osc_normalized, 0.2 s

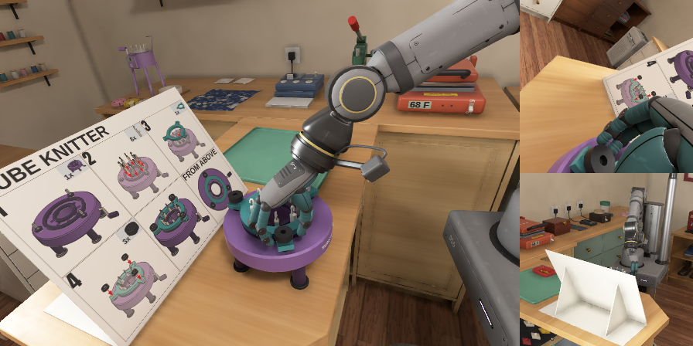R 481 129 120, -1 -1 -100, 91 42 -1, 36, tips 13 15 105, 18 64 105, 3 63 105. Base. Camera 419 448 425, 23 -82 -52, -97 -20 -11

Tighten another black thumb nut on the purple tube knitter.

[-0.004, -0.001, 0.002, -0.002, 0.007, 0.551, 0.10, 0.000, 0.000, 0.000, 0.000, 0.000, 0.000, 0.000, 0.000, 0.000, 0.000, 0.000, 0.000]
